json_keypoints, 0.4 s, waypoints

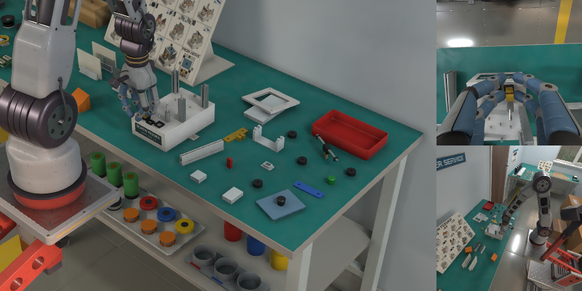R 648 61 88, 0 0 -100, 2 100 0, 9, tips 18 -12 146, 18 13 146, -18 14 147, -18 -13 147. Base. Camera -389 -1053 1100, 62 51 -59, 64 -76 2
{"arm": {"points": [648.0, 60.2, 207.8, 647.8, 46.1, 87.8, 648.4, 75.2, 87.9], "thumb": [18.4, -11.7, 146.4], "index": [18.4, 13.3, 146.2], "middle": [-18.4, 14.3, 146.6], "ring": [-18.4, -13.4, 147.3]}, "base": [0.0, 0.0, 0.000]}

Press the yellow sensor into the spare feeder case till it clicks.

{"arm": {"points": [647.2, 60.4, 203.8, 647.8, 46.2, 83.8, 648.4, 75.2, 83.9], "thumb": [18.4, -11.1, 146.1], "index": [18.4, 13.4, 145.4], "middle": [-18.4, 13.0, 146.4], "ring": [-18.4, -11.4, 147.0]}, "base": [0.0, 0.2, 0.000]}
